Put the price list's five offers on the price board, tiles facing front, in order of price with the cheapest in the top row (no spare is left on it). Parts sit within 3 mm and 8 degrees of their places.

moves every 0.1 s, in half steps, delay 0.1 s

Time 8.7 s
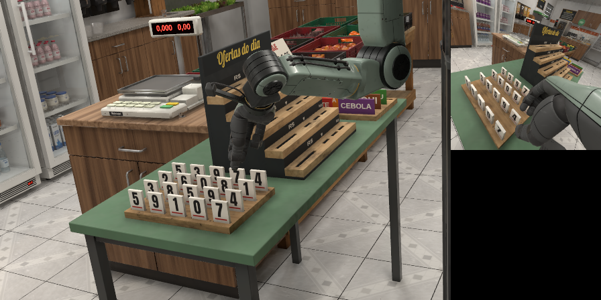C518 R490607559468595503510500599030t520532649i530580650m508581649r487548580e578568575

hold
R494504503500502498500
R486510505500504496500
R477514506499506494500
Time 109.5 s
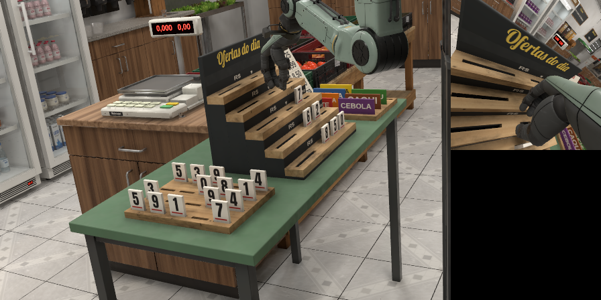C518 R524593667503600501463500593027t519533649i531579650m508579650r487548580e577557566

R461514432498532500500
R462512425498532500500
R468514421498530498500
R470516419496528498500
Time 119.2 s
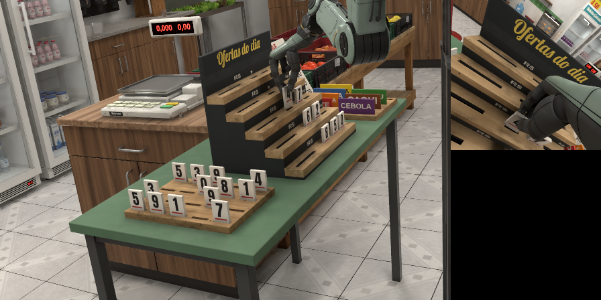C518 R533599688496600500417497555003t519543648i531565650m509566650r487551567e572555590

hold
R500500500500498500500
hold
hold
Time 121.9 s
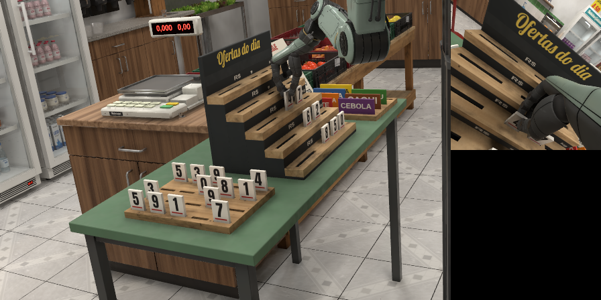C518 R534603689495600501416495555006t520541649i531566651m509567650r487551567e572555590

Rt500500499i500501499m500501499
Rt500499500i500502500m500501500
Rt500498500i500503500m500503500
Rt500498500
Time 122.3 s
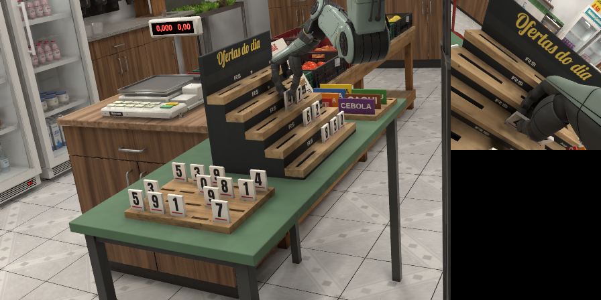C518 R533603689495600501416495555009t520540649i531568650m509568650r487551567e572555590

Rt500499500
Rt500501500
Rt500502500
R500496498
R500490498
R500484500i500501500m500502500r500499503
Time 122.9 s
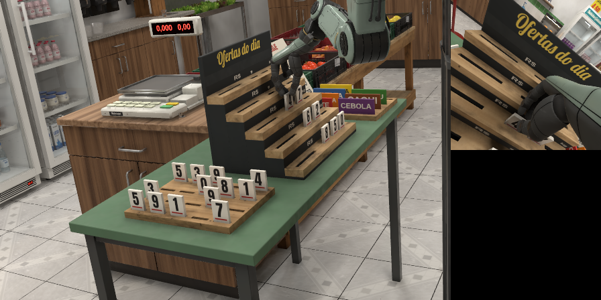C518 R534602689495600501416495555010t520541649i531569650m509570650r487551567e572555589

R502482500i500502500m500501500r500498507
R502482500r500497508
R502486500r500498508
hold
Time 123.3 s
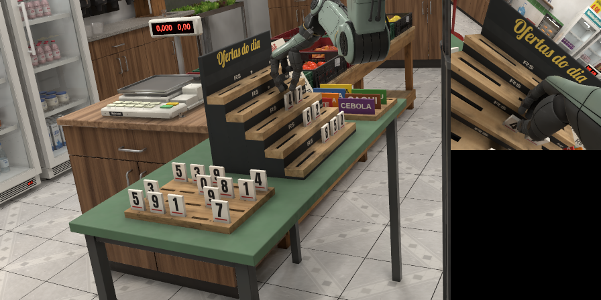C518 R534598689495600502416495555011t520541649i531571650m509571650r487549575e572555590

R500498500r500500503
Rr500500502
hold
R500500498500502500500t500497500i500503499m500503500
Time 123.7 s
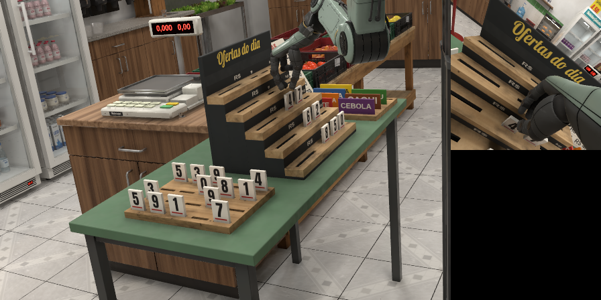C518 R534598689495600501416495555011t519541649i531571650m509571650r487548579e572555590

R498498496500504500500t500493500i500507499m500507500
R493496493500508500500t500492500i500508500m500508500
R491494487500512500500
R484496478500514500500
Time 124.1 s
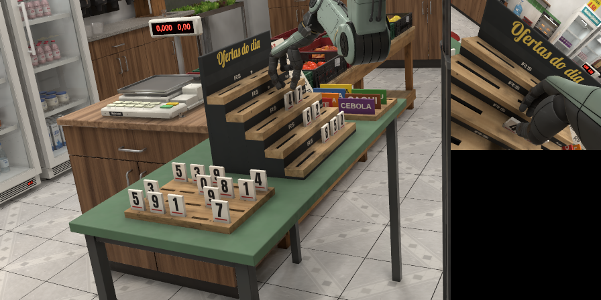C518 R533597687496600502420495560026t519534649i531579650m509579650r487548580e572556587

R476498466500518500500
R469498457500522498500
R462496446500524498500
R454494438500528498500
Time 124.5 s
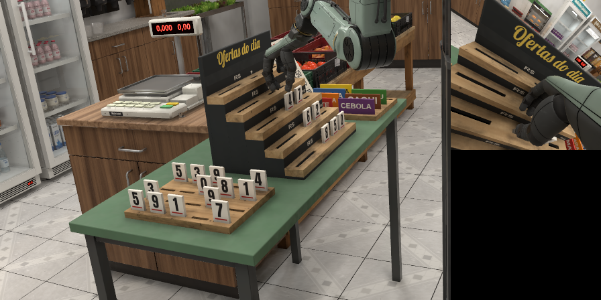C518 R526596678497600502430496572027t519533649i531580650m509580650r487548580e572557576

R449494433500530498500
R447494431500530498500
R449496435500530500500
R449496437498528500500
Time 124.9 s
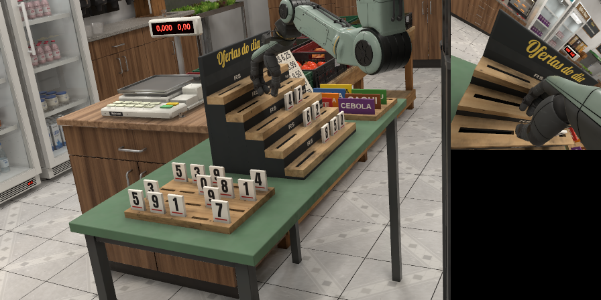C518 R515595663499600503449497586027t519533649i531580650m509580650r487548580e577557565

R453500436498528500500
R457502436498528500500
R461506434498528500500
R459504432498526500500
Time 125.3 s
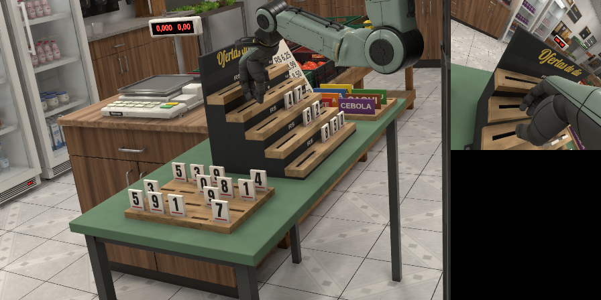C518 R506595649500600502469498595028t519533649i531580650m509580650r487548580e582556563

R459508430498526500500
R458512428496528500500
R458518426496528500500
R460524424496526500500
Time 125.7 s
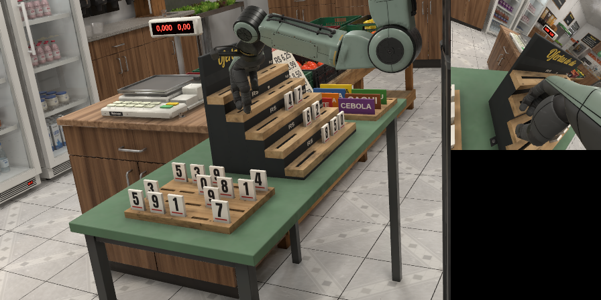C518 R497598633500600502489498599028t519533649i531580650m509580650r487548580e582556568

R462532421496526500500
R460536422496528500500
R458540422496528500500
R458542422496528500500
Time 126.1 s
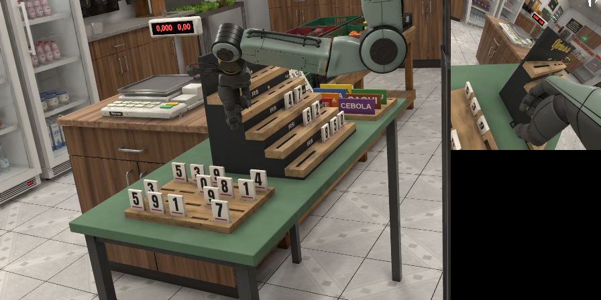C518 R489605615499600502510498599028t519533649i531580650m509580650r487548580e574557571

R460542424496526498500
R462542425496526498500
R462542425496526500500
R465540431496524500500
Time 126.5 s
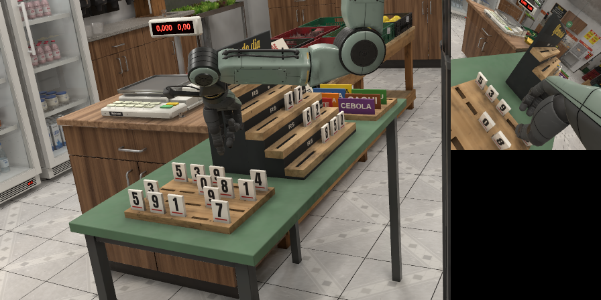C518 R480614599499600502530498595028t519533649i531580650m509580650r487548580e561556571

R470536439496522500500
R474534446496520500500
R479532454496518498500
R484528465496516498500
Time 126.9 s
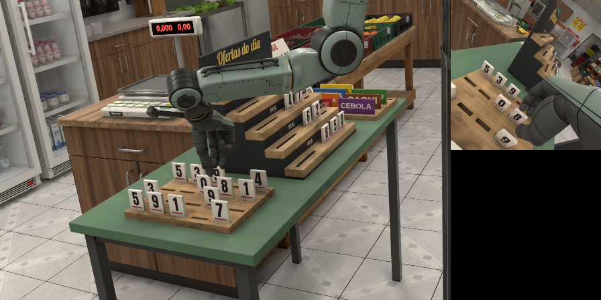C518 R475622586500600502545499590028t519533649i531580650m509580650r487548580e549554568

R490526477496512500500
R493522487496510500500
R495516494498506500500
R498508498
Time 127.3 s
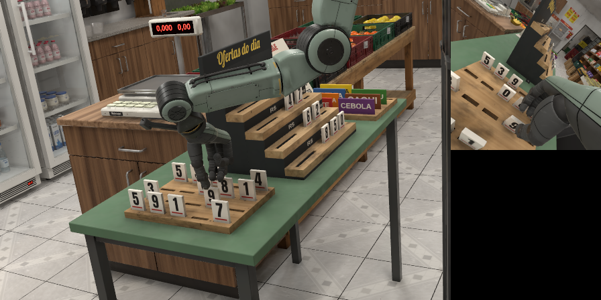C518 R473627583500600500551500586028t519533649i531580650m509580650r487548580e543552567

hold
hold
hold
R500504500500502500500
R500510500
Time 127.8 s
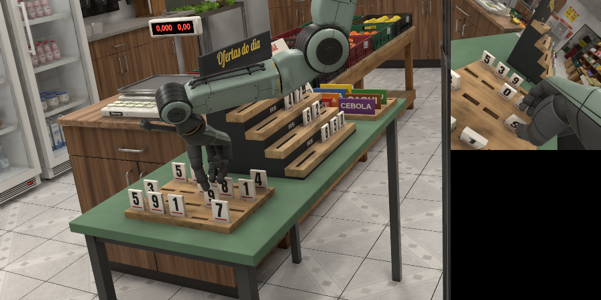C518 R473627582500600500552500586028t519533649i531580650m509580650r487548580e543552567

R500516500502500500500
R500518498504500498500
R500516498
R500510500
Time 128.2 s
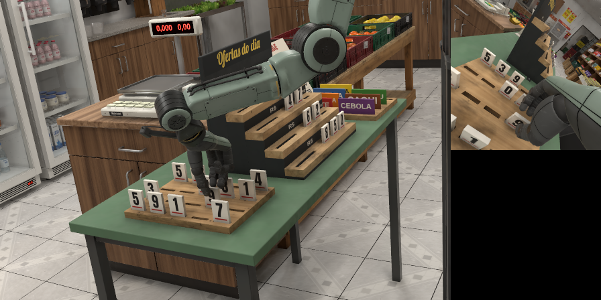C518 R473631582501600502552498585028t519533649i531580650m509580650r487548580e541551566

R500506500
R500502500
hold
hold
Rt500504500i500496500m500497500
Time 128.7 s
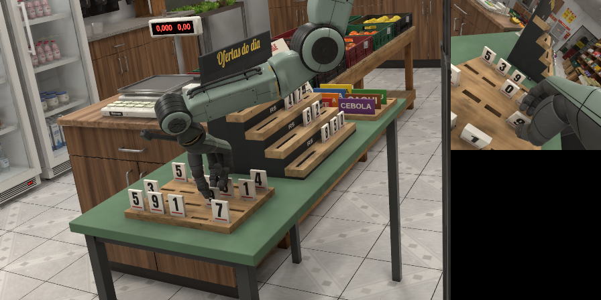C518 R473632582501600502552498585028t519533649i531580650m509580650r487548580e541551566

Rt500505500i500494500m500495500
Rt500505500
Rt500504500i500494500m500495500
Rt500504500i500494500m500495500
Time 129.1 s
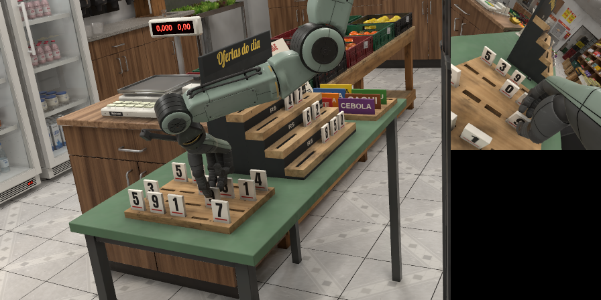C518 R473632582501600502552498585016t520538649i531573650m509574650r487548580e541551566

Rt500504500i500494500m500495500
Rt500504500i500494500m500495500
Rt500504500i500494500m500495500
Rt500504500i499494500m500495500
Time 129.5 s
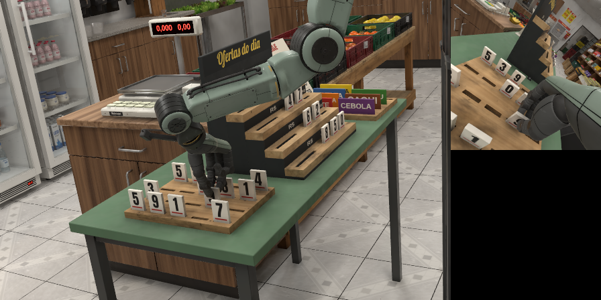C518 R473632582501600502552498585006t520542649i531566651m509568650r487548580e541551566

Rt500499500i499499499m500495500
Rt500506498i499496498m499499499
Rt501511497i499495498m499498498r500500497
Rt501516495i499493498m499497497r500500496
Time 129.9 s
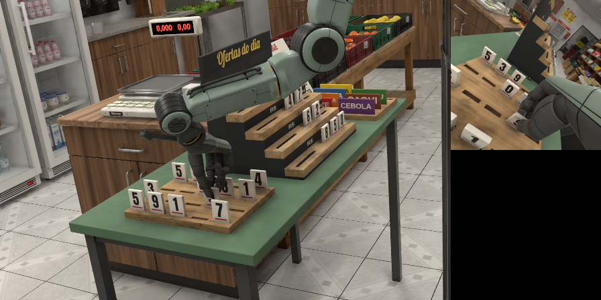C518 R473632582501600502552498585004t519542649i531565650m508567650r487548579e541551566

Rm500495497
Ri498492497m500494498r500500496
hold
Rr500500497
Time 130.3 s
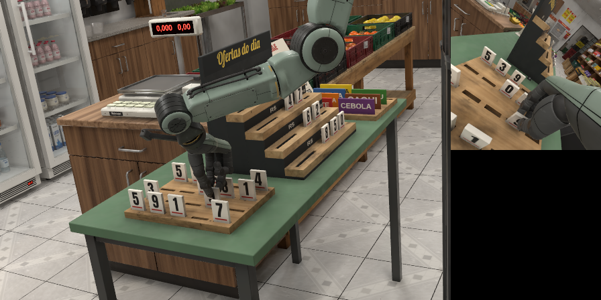C518 R473632582501600502552498585003t519543649i531565651m508566650r487548574e541551566

R500496500m499494497r500501497
R500490500
R500486500r500501497
R500484498
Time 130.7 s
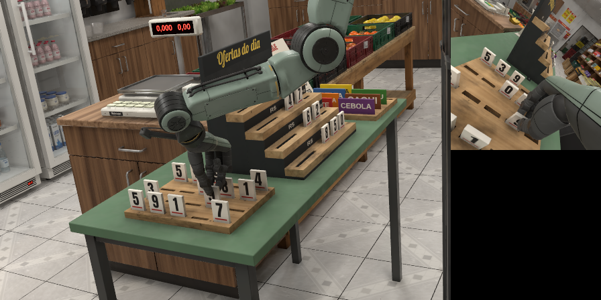C518 R473630582501600502552498585003t519543649i531565650m508566650r487549570e541552566

R500480500r500501498
R500476504500498500500
R505470510500494500500r500502498
R510462515500490500500
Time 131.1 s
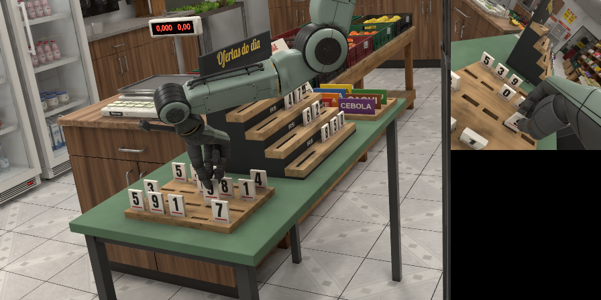C518 R473625583501600502550498586003t519543649i531565650m508566650r487551568e544552567

R513456525500486500500
R518454536502482500500
R523452546502480500500
R530450555500478500500
